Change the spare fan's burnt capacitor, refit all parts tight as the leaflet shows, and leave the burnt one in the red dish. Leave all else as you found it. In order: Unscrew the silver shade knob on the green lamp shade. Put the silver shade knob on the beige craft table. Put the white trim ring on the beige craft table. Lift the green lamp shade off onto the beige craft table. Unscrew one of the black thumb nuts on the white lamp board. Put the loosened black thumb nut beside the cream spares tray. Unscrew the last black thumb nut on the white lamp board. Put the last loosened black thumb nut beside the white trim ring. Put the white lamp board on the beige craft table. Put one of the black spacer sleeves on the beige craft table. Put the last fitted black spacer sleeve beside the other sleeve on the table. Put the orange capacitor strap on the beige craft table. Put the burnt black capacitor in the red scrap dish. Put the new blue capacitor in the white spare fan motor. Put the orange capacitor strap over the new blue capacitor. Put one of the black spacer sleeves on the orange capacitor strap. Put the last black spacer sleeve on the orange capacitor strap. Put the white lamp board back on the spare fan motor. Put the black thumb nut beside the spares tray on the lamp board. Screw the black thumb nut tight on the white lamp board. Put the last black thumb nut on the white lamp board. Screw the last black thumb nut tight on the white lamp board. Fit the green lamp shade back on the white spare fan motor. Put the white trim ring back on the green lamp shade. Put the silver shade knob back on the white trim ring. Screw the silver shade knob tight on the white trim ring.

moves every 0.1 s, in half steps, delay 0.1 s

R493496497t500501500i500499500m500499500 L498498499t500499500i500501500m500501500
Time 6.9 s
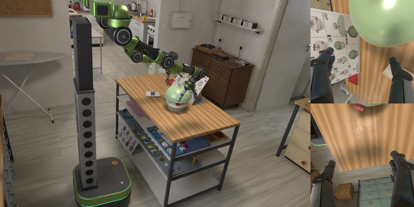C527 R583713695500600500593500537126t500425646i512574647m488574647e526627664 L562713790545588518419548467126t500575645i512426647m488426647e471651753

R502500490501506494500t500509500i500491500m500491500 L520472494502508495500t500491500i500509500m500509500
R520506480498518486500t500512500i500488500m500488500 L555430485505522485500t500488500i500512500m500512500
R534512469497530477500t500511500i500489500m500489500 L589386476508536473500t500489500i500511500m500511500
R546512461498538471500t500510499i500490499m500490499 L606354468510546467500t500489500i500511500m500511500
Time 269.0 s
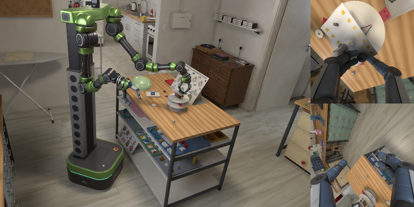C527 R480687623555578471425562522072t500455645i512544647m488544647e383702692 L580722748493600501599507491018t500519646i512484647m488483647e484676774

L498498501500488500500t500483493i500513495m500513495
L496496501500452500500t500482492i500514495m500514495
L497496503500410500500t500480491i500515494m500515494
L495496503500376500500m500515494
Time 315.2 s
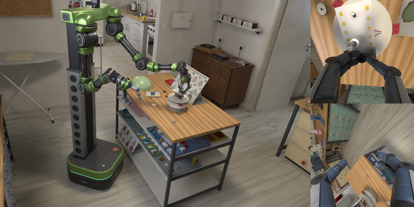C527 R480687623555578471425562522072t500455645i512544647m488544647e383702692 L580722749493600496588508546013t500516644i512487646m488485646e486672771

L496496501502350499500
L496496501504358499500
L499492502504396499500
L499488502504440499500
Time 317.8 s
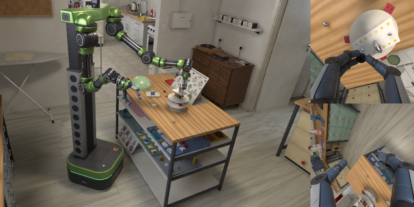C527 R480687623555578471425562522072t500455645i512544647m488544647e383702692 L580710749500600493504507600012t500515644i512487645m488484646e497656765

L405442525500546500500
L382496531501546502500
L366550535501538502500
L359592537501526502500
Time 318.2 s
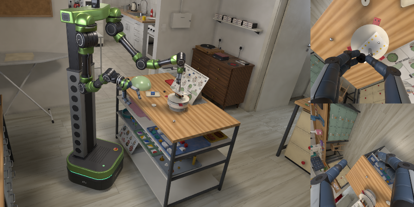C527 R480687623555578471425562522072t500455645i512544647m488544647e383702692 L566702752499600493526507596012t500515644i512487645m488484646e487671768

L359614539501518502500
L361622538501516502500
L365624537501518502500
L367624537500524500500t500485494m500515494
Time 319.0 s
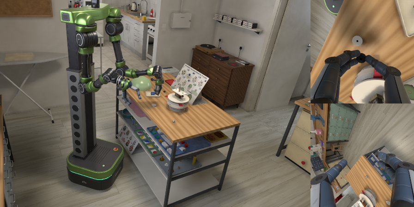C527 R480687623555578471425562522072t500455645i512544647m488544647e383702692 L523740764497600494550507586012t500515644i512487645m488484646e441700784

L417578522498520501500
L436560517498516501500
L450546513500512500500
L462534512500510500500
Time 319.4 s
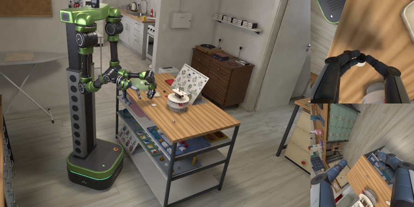C527 R480687623555578471425562522072t500455645i512544647m488544647e383702692 L510753767496600493560508580012t500515644i512487645m488484646e424702791

L473524507
L481516505500504500500
L488510503
hold
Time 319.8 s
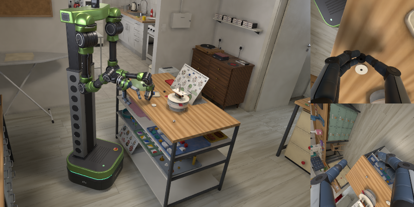C527 R480687623555578471425562522072t500455645i512544647m488544647e383702692 L506757769496600494562508578012t500515644i512487645m488484646e419702794

hold
hold
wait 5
L500512500499500498500
L500524500499500496500
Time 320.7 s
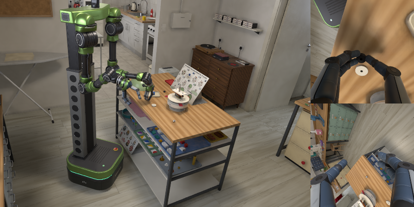C527 R480687623555578471425562522072t500455645i512544647m488544647e383702692 L506758769495600494563508578012t500515644i512487645m488484646e418702794

L500530500
L500530500
L500524500
L500516500
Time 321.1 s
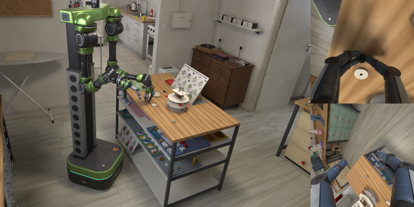C527 R480687623555578471425562522072t500455645i512544647m488544647e383702692 L506762769497600493563507578012t500515644i512487645m488484646e418702794

L498510501m500516493
L498506501
hold
hold
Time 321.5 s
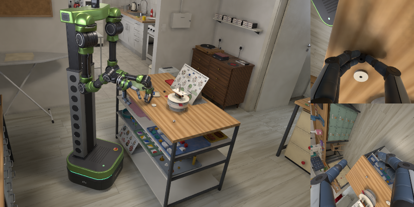C527 R480687623555578471425562522072t500455645i512544647m488544647e383702692 L506764768497600493563507578012t500515644i512487645m488484646e418702794

hold
Lt500492497i500505498m500508497
Lt500499500i500501500m500501500
Lt500502500i500499500m500499500
Lt500503500i500498500m500498500
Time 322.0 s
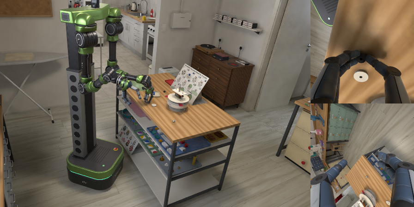C527 R480687623555578471425562522072t500455645i512544647m488544647e383702692 L506764768497600493563507578014t500516644i512486645m488483646e418702794

Lt500504500i500497500m500497500
Lt500508500i500491500m500493500
Lt500510501i500489501m500492500
Lt500511501i500492501m500494500
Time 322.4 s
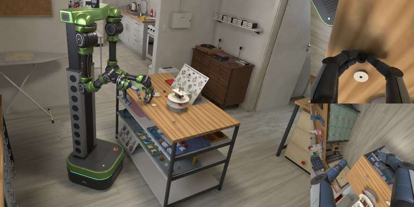C527 R480687623555578471425562522072t500455645i512544647m488544647e383702692 L506764768497600493563507578024t500521644i512480645m488478646e418702794

Lt500510502
L499500502
L499496502t500507501
L499488502t500506501
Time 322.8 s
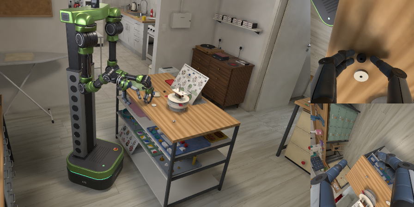C527 R480687622555578471425562522072t500455645i512544647m488544647e383702692 L506764768497600494563507578036t500528645i512475646m488474646e418702794

L501470502t500504501
L504442501498502501500t500498500
L522418496498504501500t500495500
L554398492498506501500
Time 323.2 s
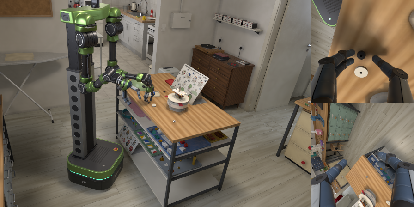C527 R480687623555578471425562522072t500455645i512544647m488544647e384702692 L507759769497600493563507577040t500532646i512475646m488474646e418702794

L583388487499508502500t500497500
L604382485499510504500t500498500
L614380485499512504500
L616380484499512502500
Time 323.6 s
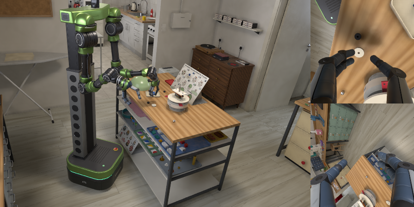C527 R480687623555578471425562522072t500455645i512544647m488544647e383702692 L519741766495600492566509574036t500527646i512475646m488474646e429702790

L618378484499512502500
L616378486499512502500
L618378484499512502500
L618378484499512502500
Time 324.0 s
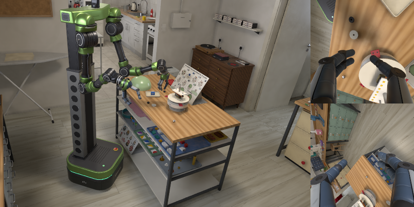C527 R480687623555578471425562522072t500455645i512544647m488544647e383702692 L538723764493599492571511570035t500527646i512475646m488474646e450697783

L621382481499514502500
L623388480499514502500
L615412482499512502500
L593448486498510501500
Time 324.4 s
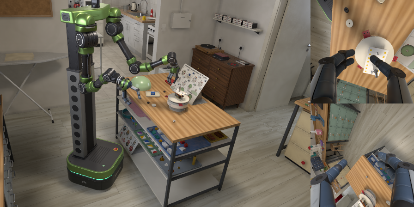C527 R480687623555578471425562522072t500455645i512544647m488544647e383702692 L558705760490599492576513564035t500527646i512475646m488474646e472686777

L572482490498508501500
L556502492
L544508493
L534508495499504498500
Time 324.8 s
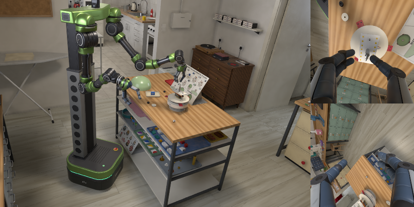C527 R480687623555578471425562522072t500455645i512544647m488544647e383702692 L570701758489599492578514561035t500527646i512475646m488474646e484676775

L522506496
L514504498
L508502498
hold
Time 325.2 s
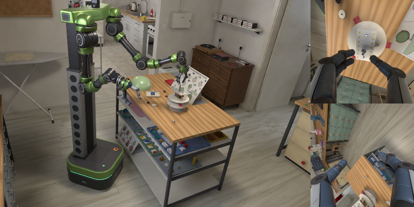C527 R480687623555578471425562522072t500455645i512544647m488544647e383702692 L574703758489599492579514560035t500527646i512475646m488474646e486673774

hold
L498498501
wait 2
L497524503
L497548503499500502500
L497564503
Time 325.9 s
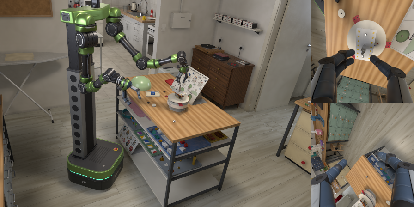C527 R480687623555578471425562522072t500455645i512544647m488544647e383702692 L574703758489599492579513560035t500527646i512475646m488474646e487673774

L497562503
L497554503
L496544501
L496530501
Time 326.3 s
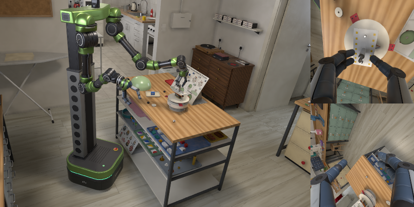C527 R480687623555578471425562522072t500455645i512544647m488544647e383702692 L574713758488599491579515560035t500527646i512475646m488474646e485675775

L498520501
L498512501
L498508501
hold
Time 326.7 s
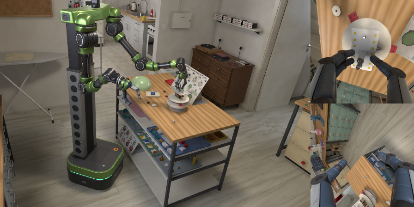C527 R480687623555578471425562522072t500455645i512544647m488544647e383702692 L574717758488599491579515560035t500527646i512475646m488474646e484676775

hold
hold
hold
Lt500495500i500504500m500504500
hold
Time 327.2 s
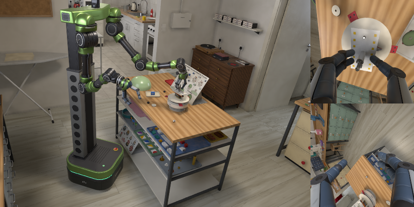C527 R480687623555578471425562522072t500455645i512544647m488544647e383702692 L574718758488599491579515560035t500527646i512475646m488474646e484676775

Lt500494500i500505500m500504500
Lt500494500i500504500m500504500
Lt500495500i500504500m500504500
Lt500494500i500504500m500504500
